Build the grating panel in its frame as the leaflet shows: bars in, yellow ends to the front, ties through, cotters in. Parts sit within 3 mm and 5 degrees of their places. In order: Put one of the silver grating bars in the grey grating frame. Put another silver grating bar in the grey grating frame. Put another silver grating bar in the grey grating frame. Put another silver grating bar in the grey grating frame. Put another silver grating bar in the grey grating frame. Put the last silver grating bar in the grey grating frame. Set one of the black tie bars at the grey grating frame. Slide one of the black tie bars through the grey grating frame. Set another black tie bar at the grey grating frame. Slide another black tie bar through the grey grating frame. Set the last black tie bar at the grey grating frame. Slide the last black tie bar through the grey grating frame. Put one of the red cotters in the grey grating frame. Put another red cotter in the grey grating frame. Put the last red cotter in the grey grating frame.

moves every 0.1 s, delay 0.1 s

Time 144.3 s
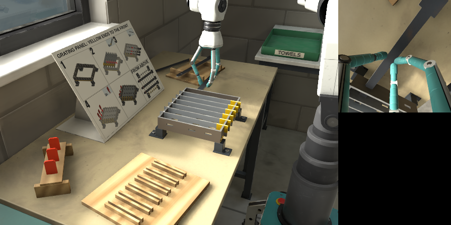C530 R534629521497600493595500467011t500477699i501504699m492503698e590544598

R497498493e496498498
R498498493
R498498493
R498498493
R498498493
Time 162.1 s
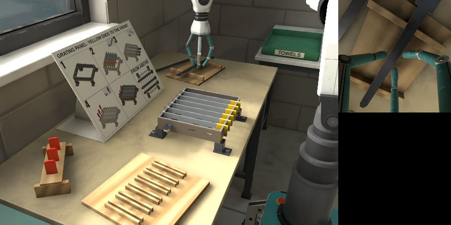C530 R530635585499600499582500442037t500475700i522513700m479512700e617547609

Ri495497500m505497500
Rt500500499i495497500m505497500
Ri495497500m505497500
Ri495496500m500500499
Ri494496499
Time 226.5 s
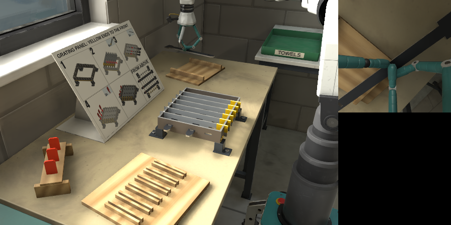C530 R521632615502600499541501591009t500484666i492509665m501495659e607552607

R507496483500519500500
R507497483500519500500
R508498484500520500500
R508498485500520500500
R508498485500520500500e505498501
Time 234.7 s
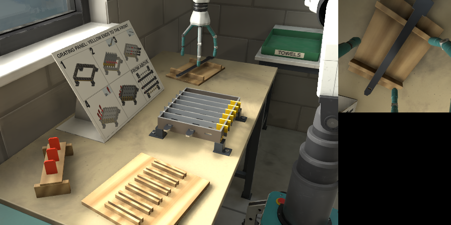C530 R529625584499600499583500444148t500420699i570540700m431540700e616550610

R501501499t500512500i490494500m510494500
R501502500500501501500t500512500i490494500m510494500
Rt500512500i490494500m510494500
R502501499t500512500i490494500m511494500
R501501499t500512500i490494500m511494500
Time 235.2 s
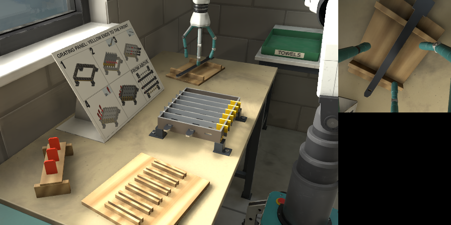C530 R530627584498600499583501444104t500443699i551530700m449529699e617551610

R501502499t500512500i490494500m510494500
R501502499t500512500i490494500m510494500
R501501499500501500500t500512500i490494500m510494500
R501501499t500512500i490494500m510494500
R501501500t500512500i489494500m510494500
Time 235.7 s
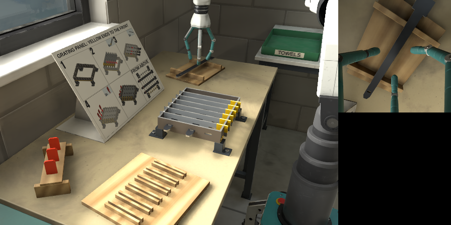C530 R530628585498600499582501443068t500461700i536521700m465520699e617551610

R500503500t500510500i489494500m510494500
R500504499t500505500i495497500m505498500
R500506498t500503500i495497500m505498500
R500507498t500504499i495497499m505497499
R501508498t500511497i487493496m513492496
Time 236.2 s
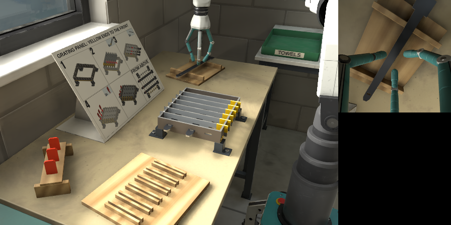C530 R530630585498600499582501443040t500475699i524514700m477514700e617552610

R501507498t500499500i499500500m500499500
R501505499i504502501
R500503499i506503502m494504502
R500502499
hold
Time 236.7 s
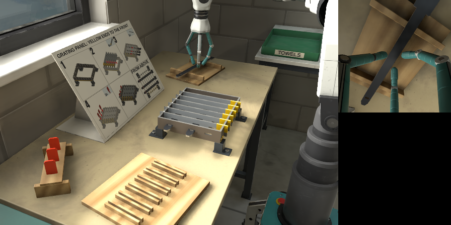C530 R530633585498600499582501443035t500476699i520512699m480511699e617553610

hold
hold
R500500498
R500502498
R500503498
R500503498
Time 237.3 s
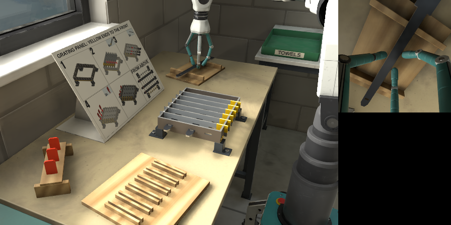C530 R530634585498600499582501443035t500476699i521512699m479512699e617554610

R500501498e499498500
hold
hold
hold
hold
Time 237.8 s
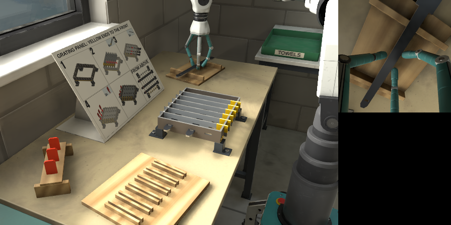C530 R529635584498600499582501443035t500476699i521512699m479512699e616553610

Rt500504500i496498500m504498500
hold
Rt500504500i496498500m504498500
Rt500499500i496498500m504498500
Rt500499500i496497500m503497500
Ri496497500m504497500
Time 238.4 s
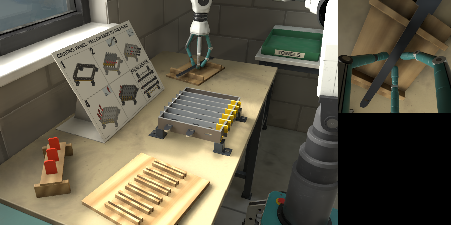C530 R530635584498600499582501443026t500478699i516510699m485510699e616553610

Ri496497500m499500500
Ri496497500
Ri495497500
Ri495496499
Ri494495499
hold
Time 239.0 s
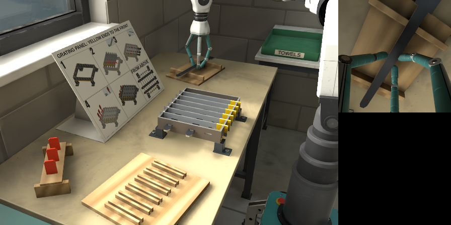C530 R530635584498600499582501443023t500477700i510508700m484509699e617553610

Ri495495499
Ri494495499
Rt500501500
Rt500504499i495495497m504498499
Rt500512497i486490493m514492495
Rt500520494i478485488m522487491
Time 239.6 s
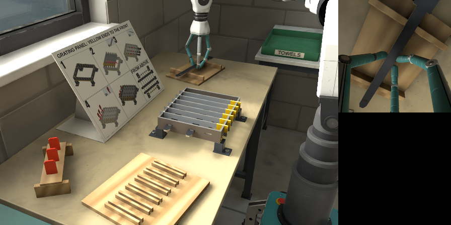C530 R530635584498600499582501443018t500476700i505506700m487508699e616553610

Rt500522493i477483487m520487491
Rt500523492i478482487
hold
Rt500522493i480482488m518488491
Ri480481488
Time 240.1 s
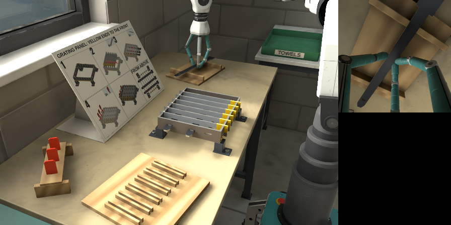C530 R530635584498600499582501443011t500479699i501506698m493506697e616553610

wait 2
R500497499
R501495498
R501492499
R501489498i481480488
R501487499
R501485498
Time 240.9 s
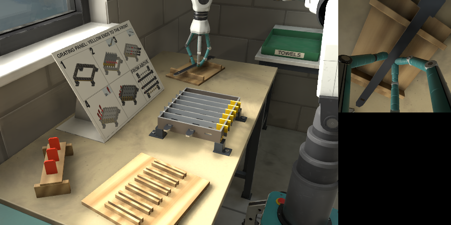C530 R530634584498600499582501443011t500478699i501505698m493505697e617553610

R503486497500499500500
R505487494
R507490493i482479488
R508492492500499500500
R508494493
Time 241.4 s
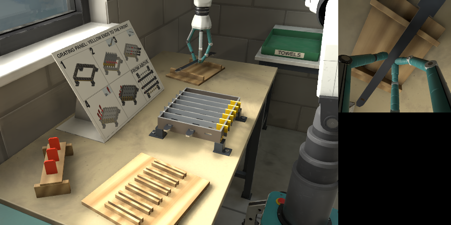C530 R531629583498600499583501444011t500478699i501505698m493505697e618551610

R508495493
R506496495
R504496495
hold
Ri483478488
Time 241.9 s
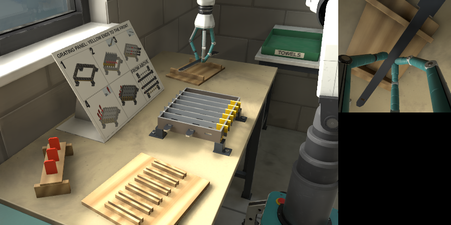C530 R534627581498600499583501444011t500478699i501505698m493505697e620551610

hold
hold
R503498496500499500500e503497499
R506499494
R510498490500498500500
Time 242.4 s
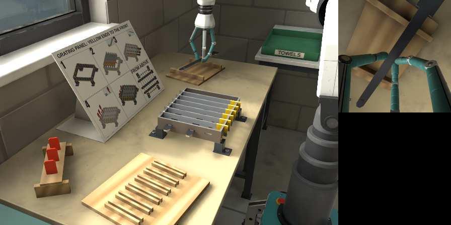C530 R534627581498600498583500444011t500478699i501505698m493505697e620550610

R513500487500498500500
R514500485500497500500
R516499483500497500500i483477488
R518498481500497499500
R519498480500497499500
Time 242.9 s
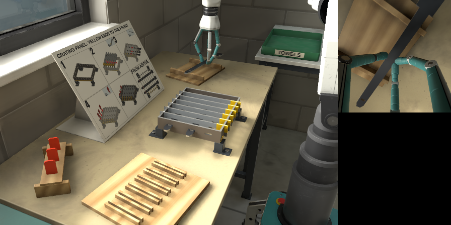C530 R540628576498600498585501447011t500478699i501505698m493505697e623550611

R518499481499496499500
R518498481499496500500
R518498481499497500500
R518498481500497500500i484477488
R518498481500497499500
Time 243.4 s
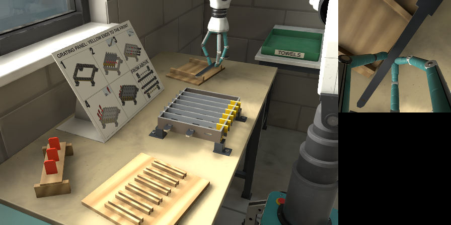C530 R548628568499600497588500452011t500478699i501505698m493505697e627550611

R518499482500497499500
R518499482499497499500e509498501
R518499481499496500500
R518499481499496500500
R518499481
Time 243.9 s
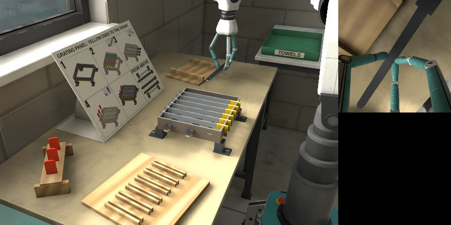C530 R557628559500600497590499457011t500478699i501505698m493505696e631550612

R518499481500497499500t499523492i484476488
R518498481500497499500
R518498480500496499500
R518498480
R517499480499497500500
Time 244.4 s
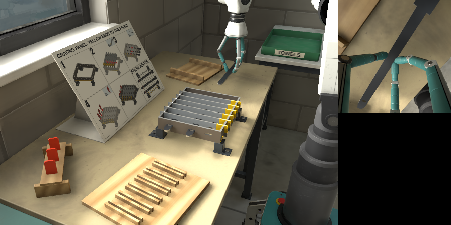C530 R564628552501600497592498461010t500477699i502504698m494504696e632551612

R516499479499497500500
R513499477
R510499475500498500500
R507500474
R504501474e482499498
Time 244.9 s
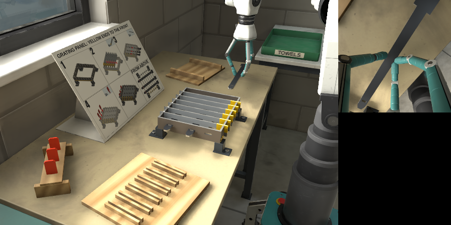C530 R571629543501600496594498465010t500477699i502504698m494504696e630551612

R502501474
R499501474t499524492i485476489
R496499477
R495499480
R495498486
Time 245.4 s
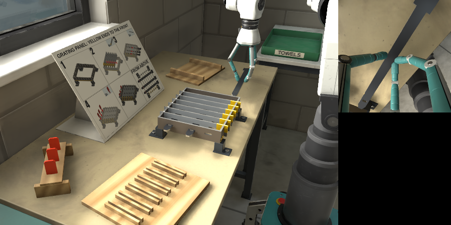C530 R572630532501600496594498465010t500477699i502504699m494504696e619551610

R496499489t500523493i477484487
hold
hold
hold
hold
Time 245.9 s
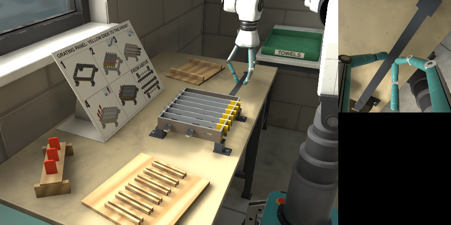C530 R570630528501600496594498465011t500478699i501505699m493505696e613552609

hold
Ri479482487
hold
R500499499
hold
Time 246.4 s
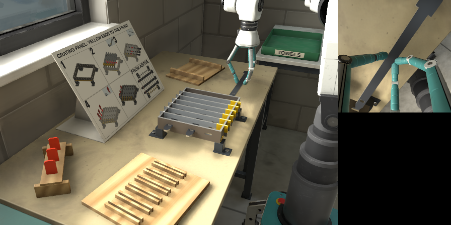C530 R570630528501600496594498465011t500478699i501505699m493505696e613552609

Ri480481487
hold
hold
R500497498501500500500
hold
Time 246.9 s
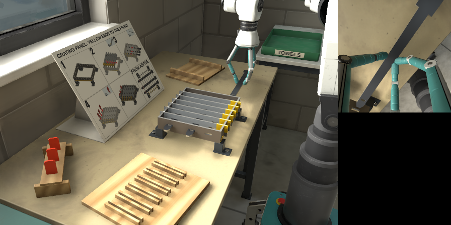C530 R570630528501600496594498465011t500478699i501505699m493505696e613552609

R500497497
R500498496501500500500
R500498496
R499498495502500499500i481480488
R499497495
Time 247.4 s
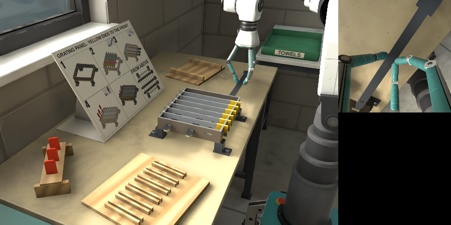C530 R570630528501600497594498465011t500478699i501505699m493505696e611552608

R499497495502500499500
R499497496
R499498496
R499498497501501500500
R500498497
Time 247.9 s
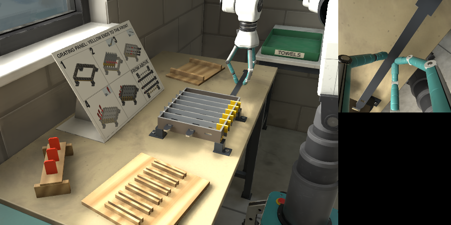C530 R569630526502600499594498465011t500478699i501505699m494505696e607551607

R500497498501500500500i481479487
hold
hold
hold
hold
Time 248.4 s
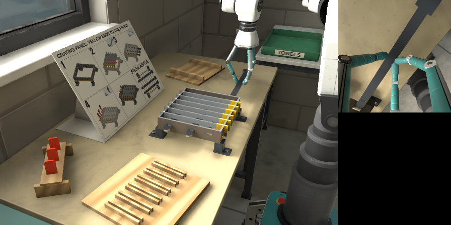C530 R569629526503600500594498465010t500478699i501505699m494505696e606551606

hold
hold
R501498498500501500500
hold
Ri482478488
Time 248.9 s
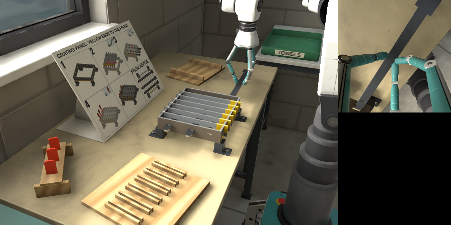C530 R569629526503600500594498465010t500478699i501505699m494505696e606551606

hold
R500499498500500501500
R500498498500501501500
hold
hold
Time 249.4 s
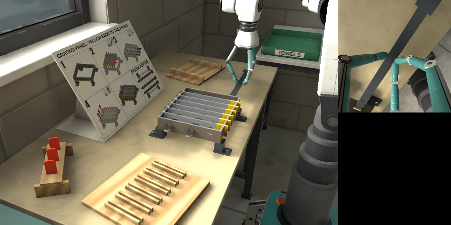C530 R569629526502600500593498464010t500478699i501504699m494505696e606551606

hold
hold
hold
hold
hold
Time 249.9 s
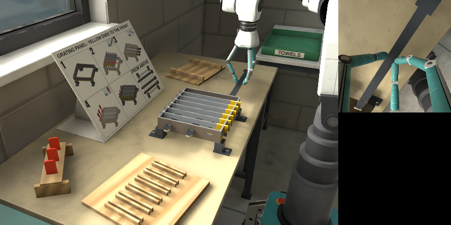C530 R569629526502600500593498463010t500478699i501504699m494505696e606551606

Ri482477488
hold
hold
R500497498500501500500
hold
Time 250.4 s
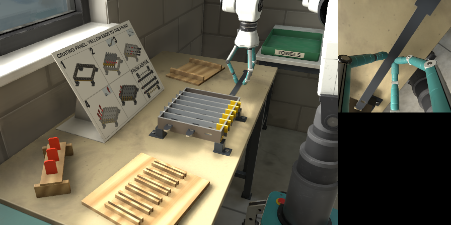C530 R569629526502600500593498463010t500477699i501504699m494505696e606551606

R500497497
R500498496
R499499496i483476487
R499499496
R499499496
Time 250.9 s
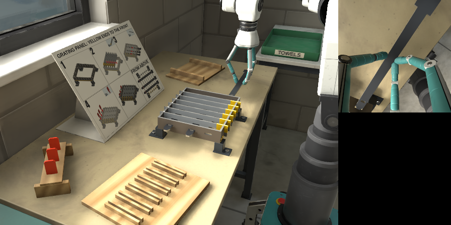C530 R569629525502600500593498462010t500477699i501504699m494505696e606551606

R499498496
R499498495
R501498499
R501498499
hold
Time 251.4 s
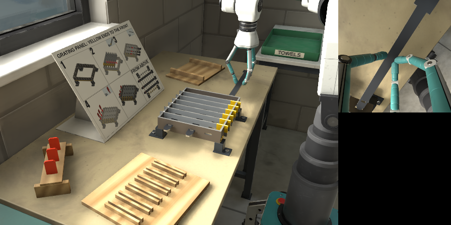C530 R568629525502600500593498462010t500477699i502504699m494504696e605551606

hold
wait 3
R501498499
R501498500
R501498500501500501500
hold
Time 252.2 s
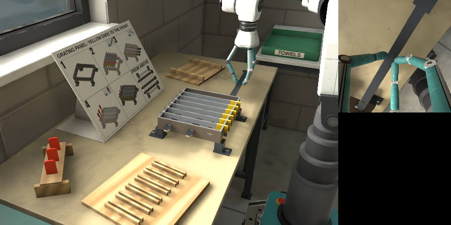C530 R569629525502600500593498462010t500477699i502503699m494504696e605551606

R501499499501500500500
R501499498
R500499498501500499500
hold
hold
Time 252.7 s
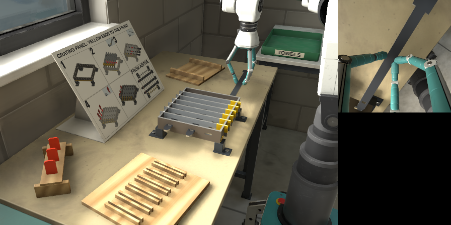C530 R569629525502600501593498462010t500477699i502503699m494504696e605551606

hold
R501498498
R500498497
hold
R500498497
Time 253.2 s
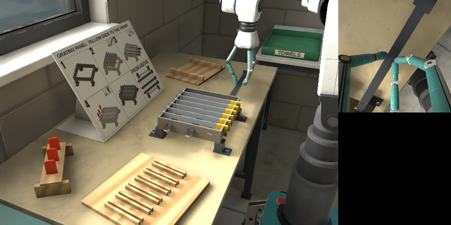C530 R568629525502600501593498462010t500477699i502503699m494504696e604551605

R500498497
R500498496
R499498495
R500498498
hold
hold
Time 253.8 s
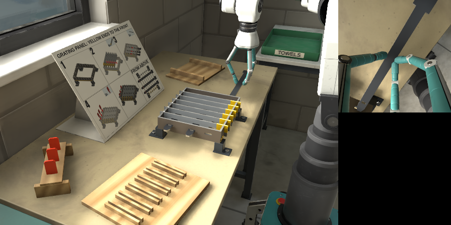C530 R568629525502600501593498462010t500477699i502504699m495504696e603551605

hold
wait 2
R501499499
hold
R501499500
hold
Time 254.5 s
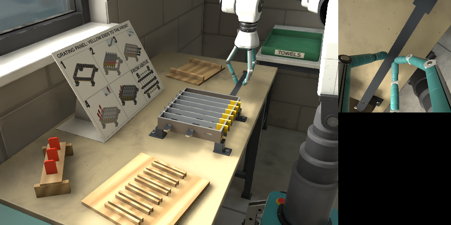C530 R569629525502600501593498462010t500477699i502503699m495504696e604551605

R501498500
R501498500
R501499500i477485487
R501499500501501500500
hold
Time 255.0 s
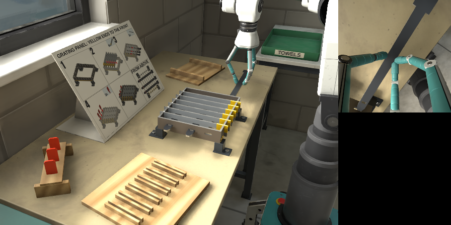C530 R569629525502600501593498462010t500477699i501505699m494505696e604551606

R501499499501501500500i479482487
R501499499501501500500
hold
R500499499501501500500
R500499498
